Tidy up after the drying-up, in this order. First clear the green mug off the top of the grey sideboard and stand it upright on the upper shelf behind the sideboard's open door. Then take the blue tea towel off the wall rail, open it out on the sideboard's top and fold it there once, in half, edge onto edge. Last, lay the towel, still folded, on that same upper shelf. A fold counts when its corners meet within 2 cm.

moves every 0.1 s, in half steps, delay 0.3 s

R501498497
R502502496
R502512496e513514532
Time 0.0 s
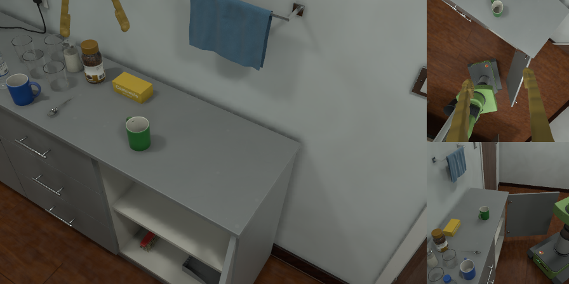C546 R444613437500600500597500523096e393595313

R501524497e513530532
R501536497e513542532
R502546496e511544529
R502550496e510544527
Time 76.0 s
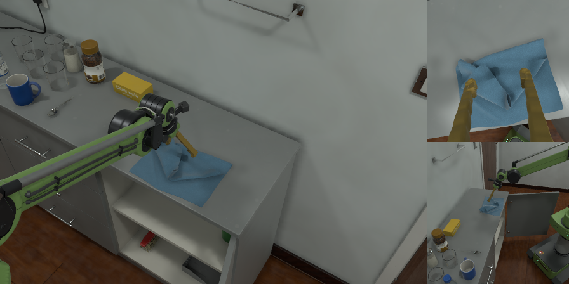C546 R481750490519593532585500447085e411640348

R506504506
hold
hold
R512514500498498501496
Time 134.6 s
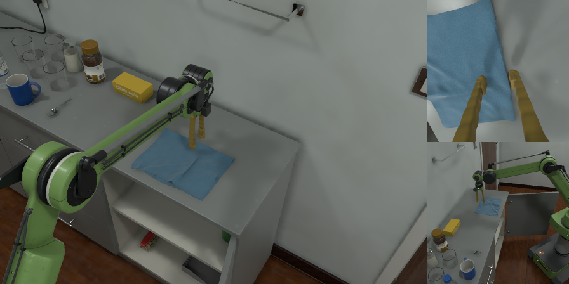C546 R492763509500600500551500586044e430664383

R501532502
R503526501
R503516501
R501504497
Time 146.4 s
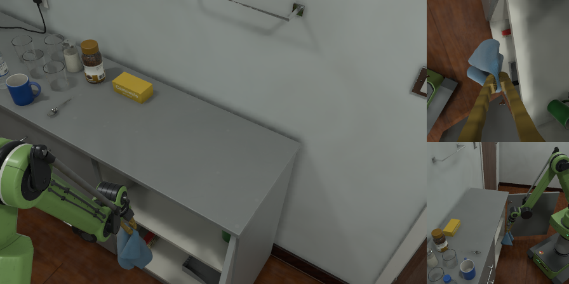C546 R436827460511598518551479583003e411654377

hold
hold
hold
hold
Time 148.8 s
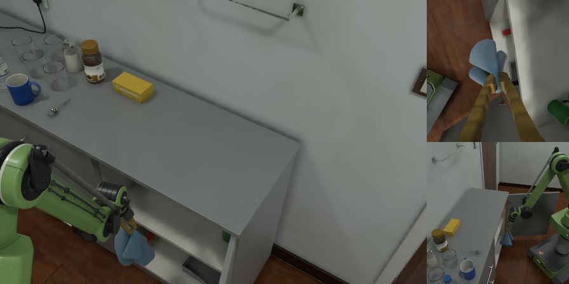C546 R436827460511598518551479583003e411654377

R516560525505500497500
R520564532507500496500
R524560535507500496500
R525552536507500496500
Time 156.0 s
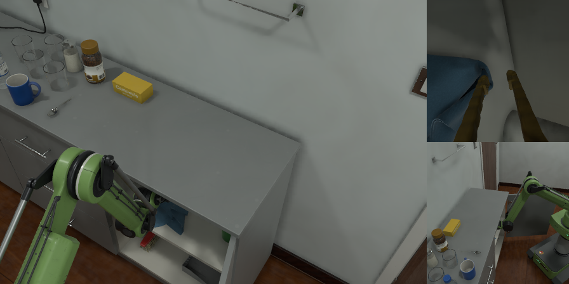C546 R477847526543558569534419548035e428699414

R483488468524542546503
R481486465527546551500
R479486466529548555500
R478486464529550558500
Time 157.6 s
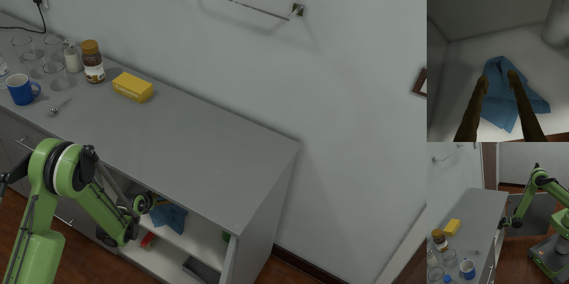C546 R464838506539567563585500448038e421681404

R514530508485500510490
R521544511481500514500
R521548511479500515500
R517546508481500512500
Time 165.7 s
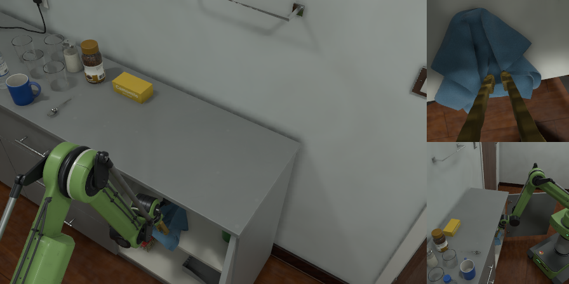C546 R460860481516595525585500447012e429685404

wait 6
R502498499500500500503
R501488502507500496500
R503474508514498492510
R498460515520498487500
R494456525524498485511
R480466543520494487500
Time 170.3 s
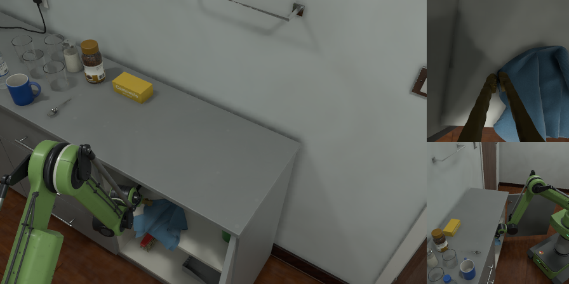C546 R442858513520583552593500463002e415692413

R505478542511500495500
R508484542513500494500
R510490543515500493500
R518498543514500496500
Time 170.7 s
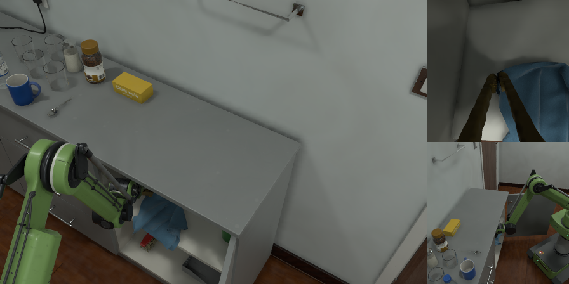C546 R443852522522580556593500463002e414690413

R518506541512500497500
R520514537510500496500
R517518532
R516522525503500498500
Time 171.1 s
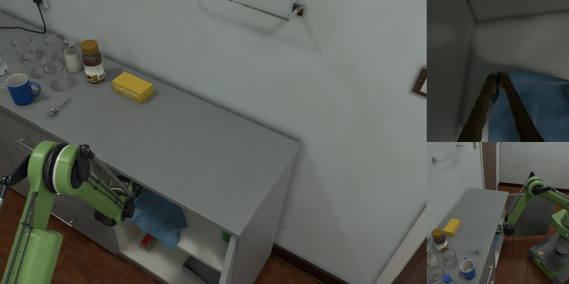C546 R445852531525574563593500463002e414694415

R512520519
R510518515
R505508508
hold
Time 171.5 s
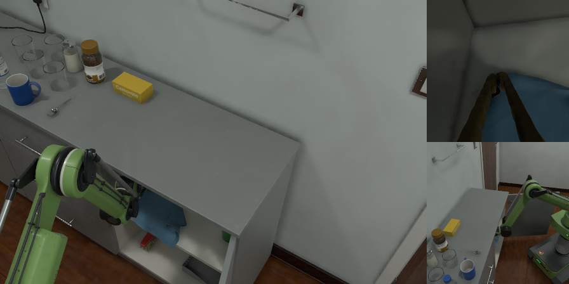C546 R449856537527571566593500463002e416701418

R501498497
hold
hold
hold
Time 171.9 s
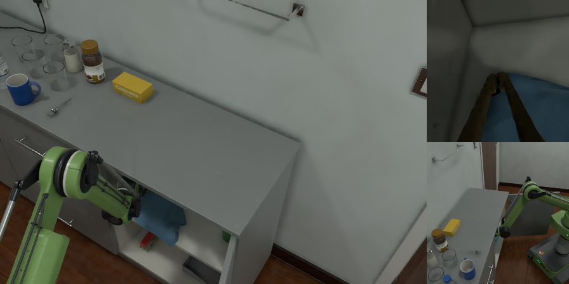C546 R449858539527571566593500463002e417704420

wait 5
R500494500500500500512
R500492500503500501527
R500490500
R502490499502500499529
R500482493502500499500
R502476487502502499500
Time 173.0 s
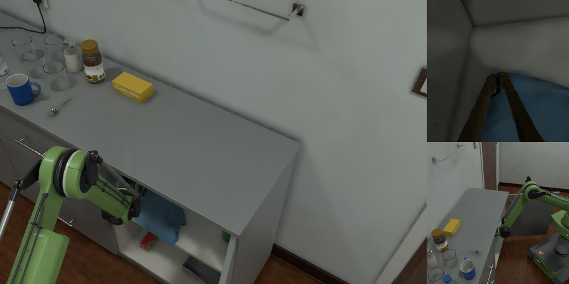C546 R449857539527570566593500463003e417703420

R502466477503504498500
R506460468503506498500
R514460451502506499500
R527470438498508501504
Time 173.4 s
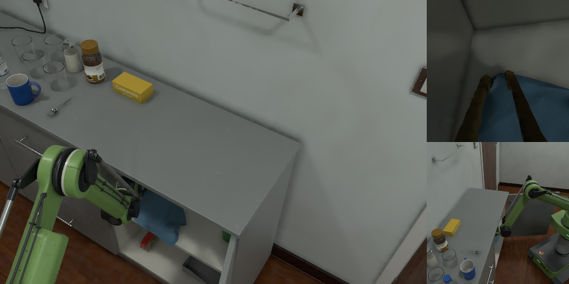C546 R450854538527569567593500462031e416701418

R539476426498508501500
R544478419498508501505
R543478417498510501500
R544480416498510501500
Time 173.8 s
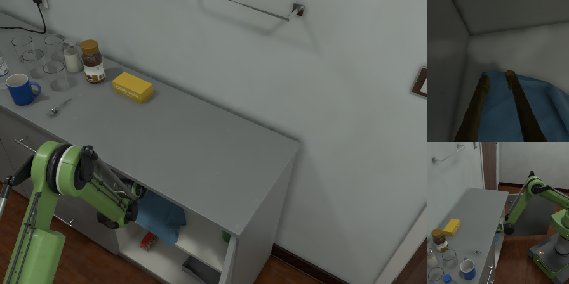C546 R453847528531569566591500458032e417693413

R544480419498510501500
R543480421498508501503
R533484435496508500500
R527488453
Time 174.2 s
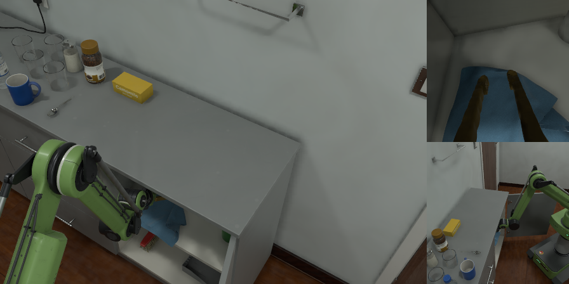C546 R461843511534569564588500452037e422685407

R515494474
R505496490500502500500
hold
R500498500
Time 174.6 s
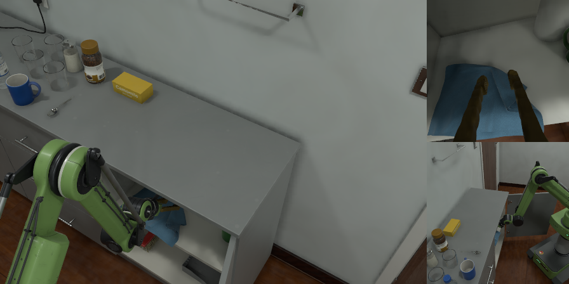C546 R469840498537571561586500448040e426680401

R503502498
R513512490495506503500
R526524481491512508500
R536536475487516510500
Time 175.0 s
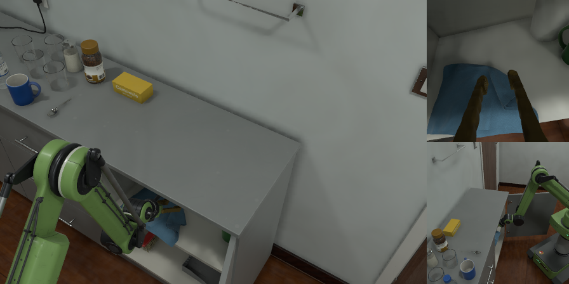C546 R469840497537571560585500448040e426679401

R540542470486518511497
R535542473486518511497
R530540479486514511497
R516538488486508508500
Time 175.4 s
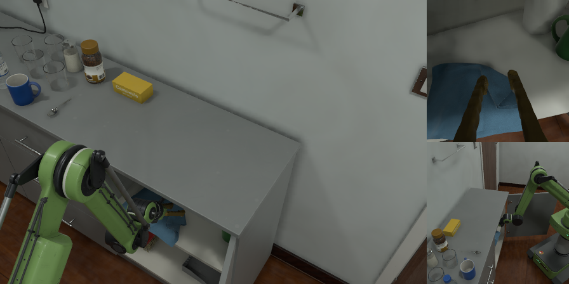C546 R474845493538576553581501442040e429682402

R507536493490504506500
R501534497493502507500
R502528499493500507500
R500518500
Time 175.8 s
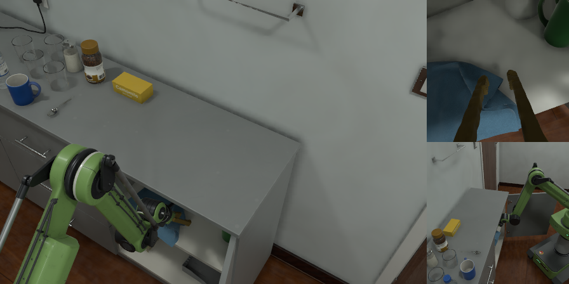C546 R480854489537583542575500434037e433686404

hold
hold
hold
hold
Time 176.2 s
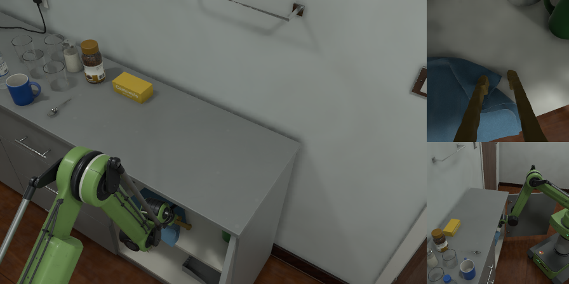C546 R480860489534586538575500434037e434690406

R502502499498500501463
hold
hold
hold
hold
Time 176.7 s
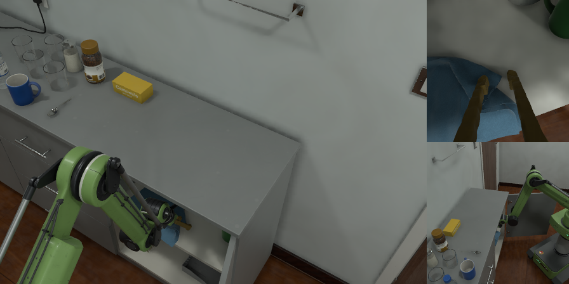C546 R480860489533587538575501433037e435690406

hold
hold
hold
hold
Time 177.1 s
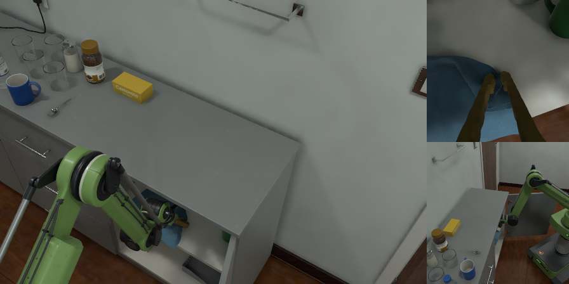C546 R480860489533587537575501433007e435690406

hold
hold
hold
R503488498502500496500
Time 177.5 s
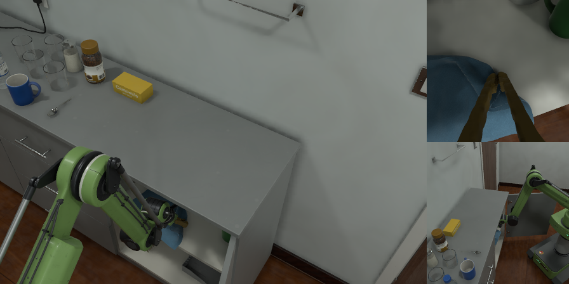C546 R480860489533587537575500433000e435690406

R505476497506500494510
R505474497506500494500
R508480497505500497521
R508484497503500498500
R507484496503500498521
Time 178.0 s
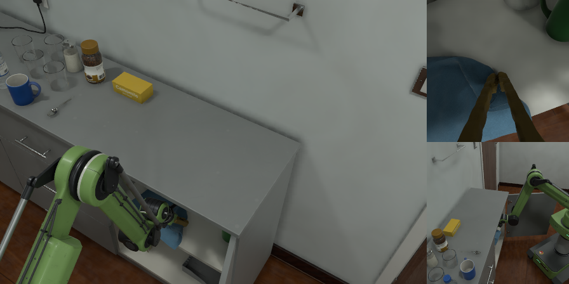C546 R481857489535585539575500433001e434689405

R507484496502500496500
R507486496502500496518
R508486497503500498500
R508486497503500498500
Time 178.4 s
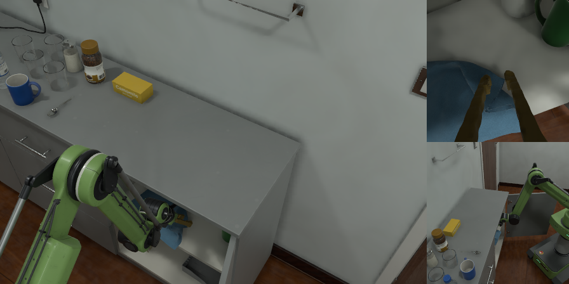C546 R482854488536583541575500433031e434686403

hold
hold
hold
hold
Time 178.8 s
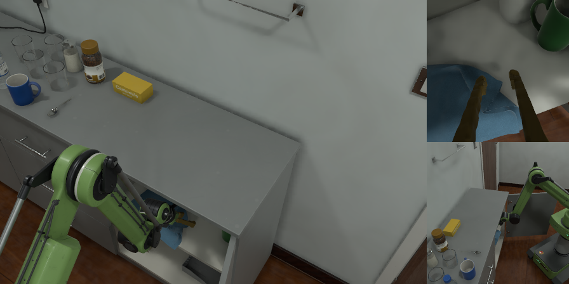C546 R484851488538582543575500433045e434685402

R499502498501502506497
R499506498503504512493
R498512501504506521500
R498518501504508526493
R499522498503506524500
R497522499500504519500
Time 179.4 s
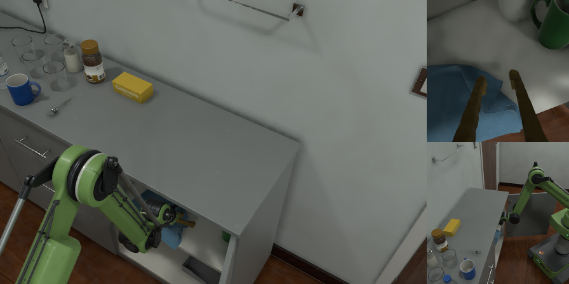C546 R483852488535583543574504432043e435685402

R498522501496500512500
R500520500495500508500
R499512498
hold
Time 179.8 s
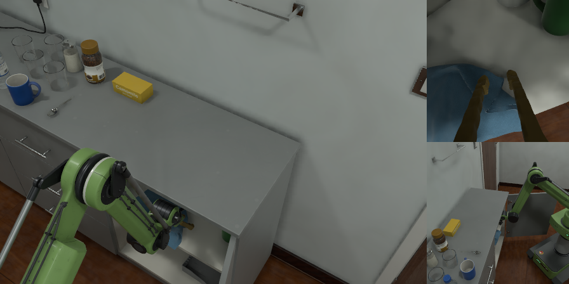C546 R483857488524587543569516429036e439687401

hold
hold
R503502501
hold
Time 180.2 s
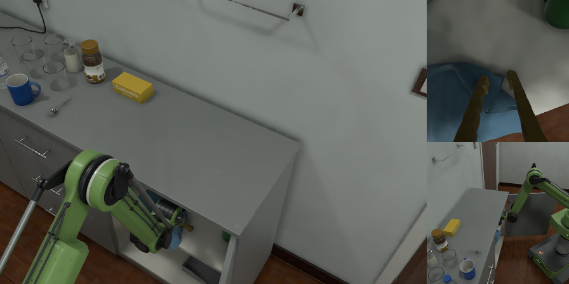C546 R482859488521589541568517429036e440689402

hold
R503504501496498493500
R501506502492498486490
R499504503
R499502506502500499481
R495502508505500504500
